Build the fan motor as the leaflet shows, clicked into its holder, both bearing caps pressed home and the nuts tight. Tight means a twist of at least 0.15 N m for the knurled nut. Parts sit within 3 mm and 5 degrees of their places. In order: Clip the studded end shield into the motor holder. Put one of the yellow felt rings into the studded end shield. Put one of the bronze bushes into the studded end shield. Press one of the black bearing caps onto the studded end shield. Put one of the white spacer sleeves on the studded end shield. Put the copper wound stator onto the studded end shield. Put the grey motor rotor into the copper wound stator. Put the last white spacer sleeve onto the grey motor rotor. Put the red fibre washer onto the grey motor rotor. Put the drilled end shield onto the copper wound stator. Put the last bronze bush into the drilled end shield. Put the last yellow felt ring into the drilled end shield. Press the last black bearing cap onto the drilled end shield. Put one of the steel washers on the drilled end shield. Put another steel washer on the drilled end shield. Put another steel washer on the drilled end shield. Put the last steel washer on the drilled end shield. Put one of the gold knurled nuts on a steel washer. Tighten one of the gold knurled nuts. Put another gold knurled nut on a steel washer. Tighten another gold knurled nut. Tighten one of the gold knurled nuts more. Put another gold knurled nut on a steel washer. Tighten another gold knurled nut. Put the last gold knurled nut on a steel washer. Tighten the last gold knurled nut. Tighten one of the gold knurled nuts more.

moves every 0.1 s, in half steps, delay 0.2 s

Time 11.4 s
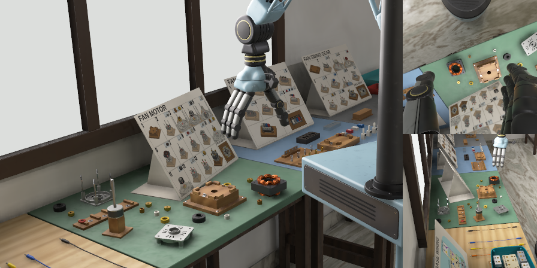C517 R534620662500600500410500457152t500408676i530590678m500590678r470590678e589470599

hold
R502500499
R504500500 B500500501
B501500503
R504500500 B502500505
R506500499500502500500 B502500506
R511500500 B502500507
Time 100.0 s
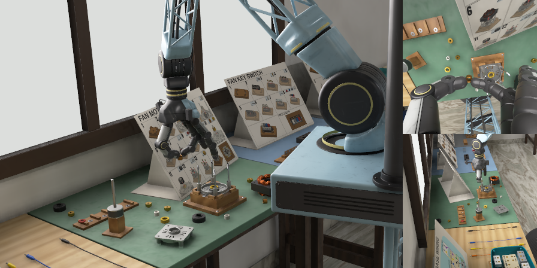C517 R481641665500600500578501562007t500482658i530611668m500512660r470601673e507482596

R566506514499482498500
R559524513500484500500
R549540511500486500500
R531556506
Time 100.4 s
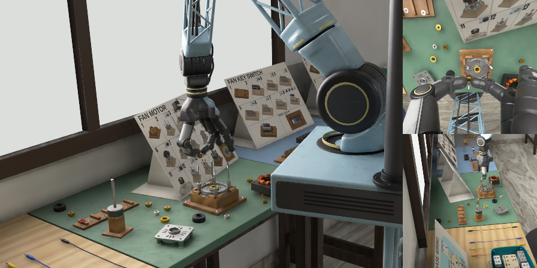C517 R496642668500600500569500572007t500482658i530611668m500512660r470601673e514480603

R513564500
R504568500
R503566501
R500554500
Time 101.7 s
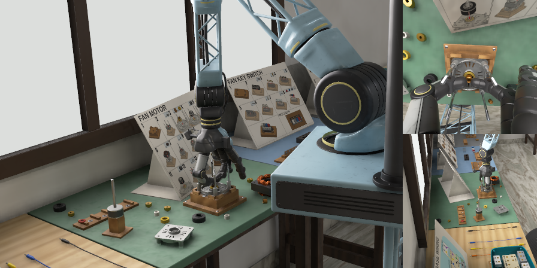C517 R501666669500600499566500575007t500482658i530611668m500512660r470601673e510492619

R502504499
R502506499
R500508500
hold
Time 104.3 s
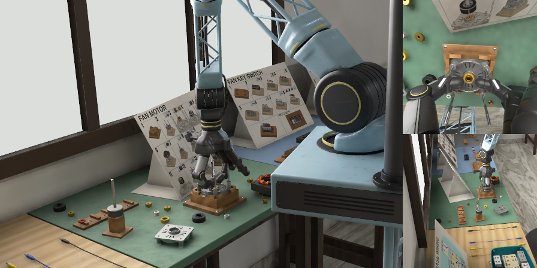C517 R501667669500600499566500575023t500476658i530625657m500522660r470619662e510493620

R500490500r500506495
R500488500r500507494
R500488500r500507493
Rr500503497
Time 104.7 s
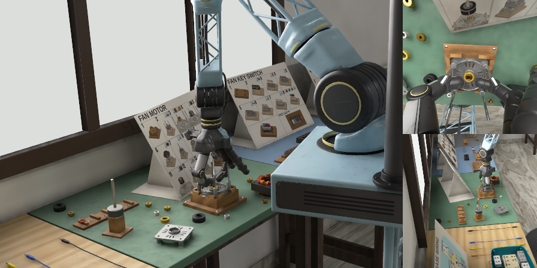C517 R501665669500600499566500575023t500476658i530625657m500522660r470622660e510492618

Rr500502498
hold
Rr500504496
hold
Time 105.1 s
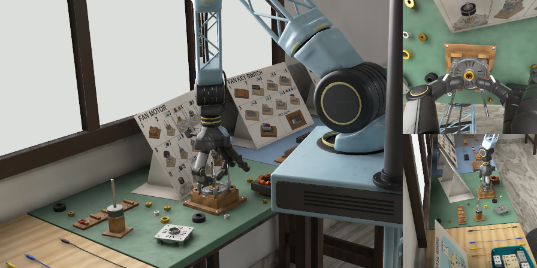C517 R501664669500600499566500575023t500476658i530625657m500522660r470622659e510491618

hold
R500486500t500497500m500503500r500504496
R500468500t500494500m500507500
R500450500t500491500m500509499
R501440497m500507500
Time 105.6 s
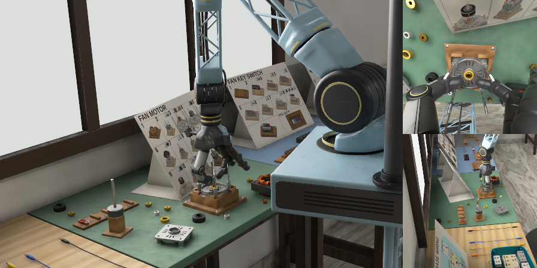C517 R501661669500600500566501575028t500474658i530625657m500524660r470622660e511489616

R498436490m500504500
R494440483500502500500
R492458477500512500500
R491476476500524500500
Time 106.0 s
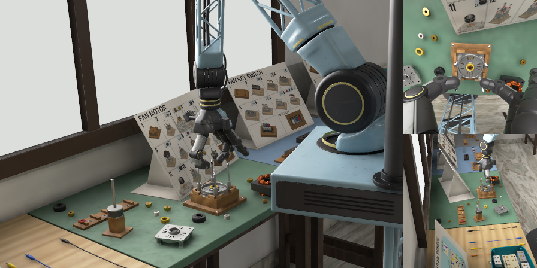C517 R501648667499600500566501575041t500467658i530625657m500531660r470622660e515481606

R490490474499532498500
R489494470499532498500
R487498466499532498500
R486500465500532500500
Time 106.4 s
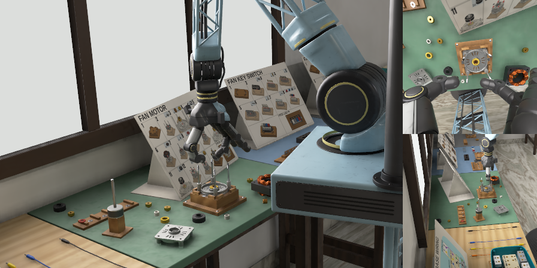C517 R499644661500600500580500560041t500467658i530625657m500531660r470622660e513479598

R485500463500532500500
R486500465500532500500
R486500465500530500500
R486502465500530500500
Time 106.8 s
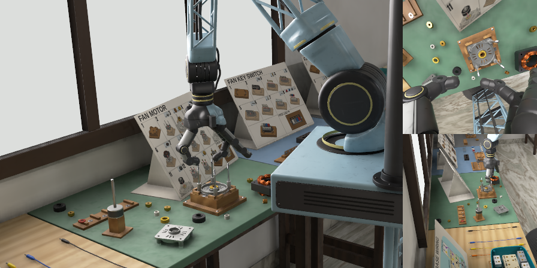C517 R496644653500600500593500538041t500467658i530625657m500531660r470622660e510478591

R487506466500532500500
R489512470500532500500
R489522470500530500500
R490534467500528500500
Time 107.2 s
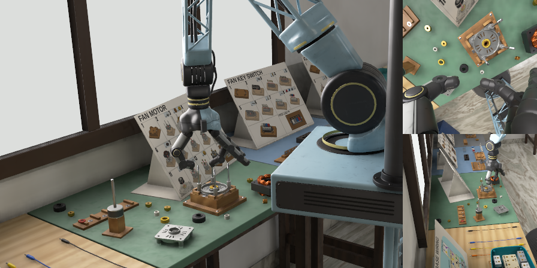C517 R493645646500600500599500515041t500467658i530625657m500531660r470622660e507479585

R491550471500526500500
R493560479500524500500
R494566487500520500500
R498566490500516500500
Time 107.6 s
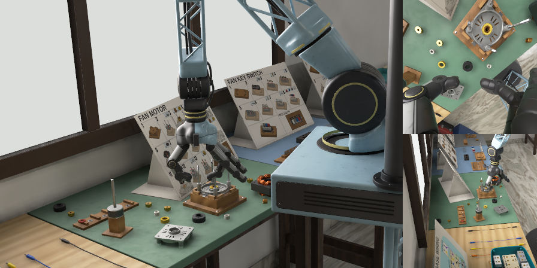C517 R491656640500600500600500494041t500467658i530625657m500531660r470622660e500485585

R499566494e472542546
R499564498e479540551
R500552500e488532547
R502536499
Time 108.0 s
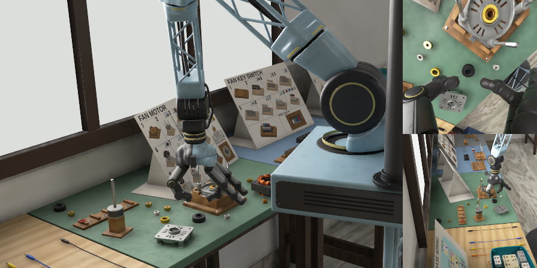C517 R490670639500600500599500487041t500467658i530625657m500531660r470622660e493494594

R502516499
hold
hold
hold
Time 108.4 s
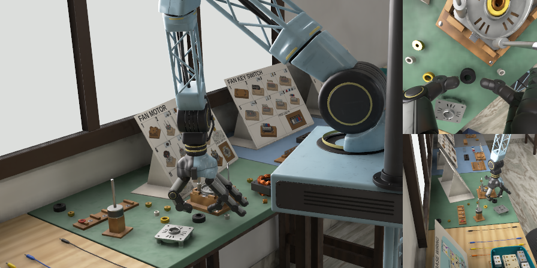C517 R490675639500600500599500487041t500467658i530625657m500531660r470622660e492497599

hold
R497506499
R495510498
R496514500
R497516499
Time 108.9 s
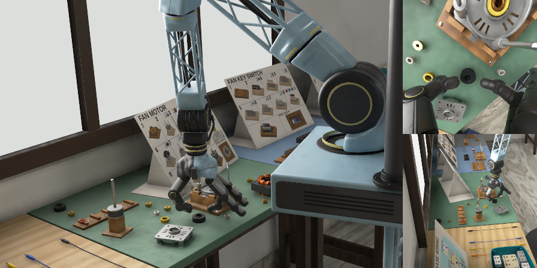C517 R490676639500600500599500487041t500467658i530625657m500531660r470622660e492498600

R500518500
R500514500
hold
R500502500
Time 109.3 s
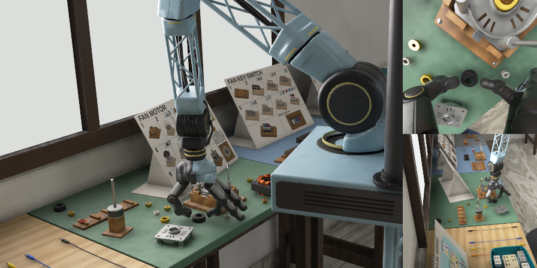C517 R489679639500600500599500487041t500467658i530625657m500531660r470622660e491500603

hold
hold
hold
R502496499
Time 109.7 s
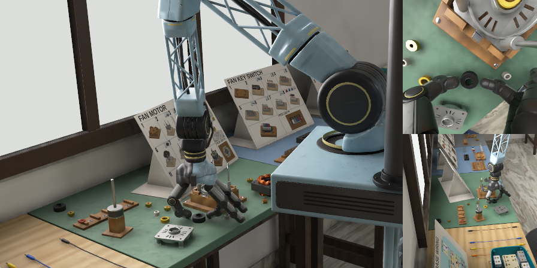C517 R489680639500600500599500488041t500467658i530625657m500531660r470622660e491500603

R502494499
hold
hold
hold
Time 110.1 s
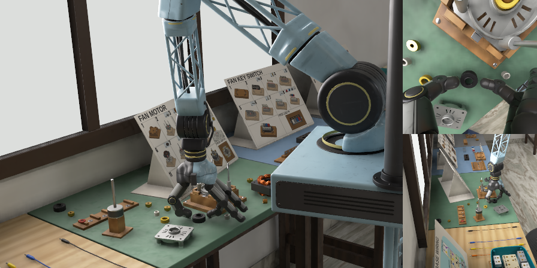C517 R490679638500600500599500487041t500467658i530625657m500531660r470622660e492500603

Rt500506500m500496500r500503497
Rt500508500m500495500
Rm500495500
Rm500495500
Rt500497500m500499500
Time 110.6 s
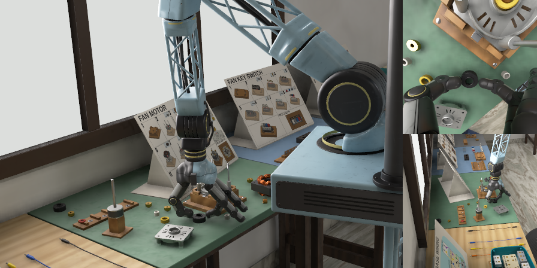C517 R490679638500600500599500488031t500473658i530625657m500527660r470621660e492500603

Rt500499499i500498502m500496498r500503498
Rt500501498i500493506m500495497r500499501
Ri500493506m500495498r500496503
Rt500503499i500492506r500494505
Ri500492506m500495499r500494505
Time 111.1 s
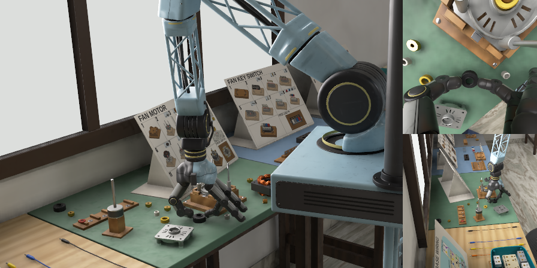C517 R490679638500600500599500488030t500472658i530621660m500525659r470621660e492500603

Rt500504498i500492506m500494498r500492506
Rt500505498i500492505
Ri500492505r500495503
Ri500492505r500495503
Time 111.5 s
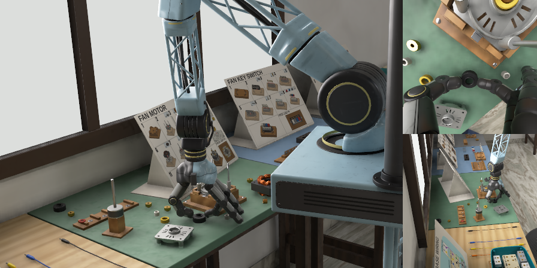C517 R490679638500600500599500488030t500472658i530611667m500525659r470613667e492500603

Ri500492505r500494503
Ri500493504r500493504
Rr500493504
Rm500493498r500493504
